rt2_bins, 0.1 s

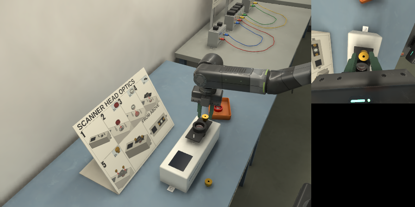R 578 26 942, 0 0 -100, -94 -34 0, 32. Base. Camera 195 796 1666, 50 -61 -62, -79 -62 -3

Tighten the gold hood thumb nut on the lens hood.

0 128 128 128 128 128 173 180 128 128 128
